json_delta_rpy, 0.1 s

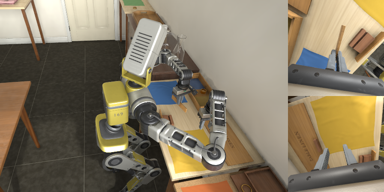R 367 -226 145, 0 0 -100, -100 10 0, 40. L 340 26 99, 0 -1 -100, -98 -21 0, 5. Base. Camera -198 -786 936, 26 71 -65, 95 -29 6

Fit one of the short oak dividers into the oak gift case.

{"left": {"position": {"x": 13.5, "y": 10.7, "z": 0.2}, "rotation": {"roll": -0.1, "pitch": 0.1, "yaw": 3.9}, "grip": 0.00}}
